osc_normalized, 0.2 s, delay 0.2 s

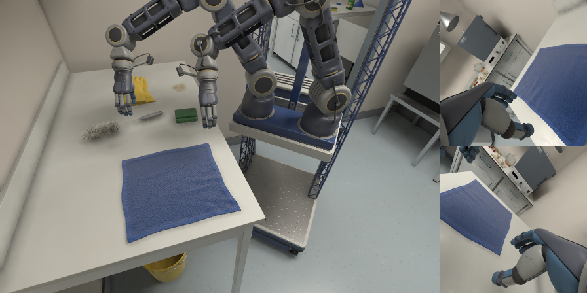R 609 -454 172, 2 1 -100, 86 50 2, 60, tips 13 3 105, 18 75 106, 3 77 105, -10 74 102. L 551 -195 171, 3 2 -100, -82 -56 -3, 55, tips 13 -6 104, 17 -73 105, 4 -75 105, -10 -73 102. Camera 1091 129 616, -67 -33 -67, -46 89 1

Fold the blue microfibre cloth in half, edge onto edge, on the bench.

[0.242, 0.080, -0.148, -0.002, -0.011, 0.187, -0.21, 0.000, 0.000, 0.000, 0.000, -0.011, -0.001, 0.000, -0.021, 0.000, 0.000, -0.017, 0.000, -0.048, -0.044, -0.164, -0.001, 0.000, 0.100, -0.07, 0.000, 0.000, 0.000, 0.000, 0.006, 0.000, 0.000, 0.019, 0.001, 0.000, 0.000, 0.000]
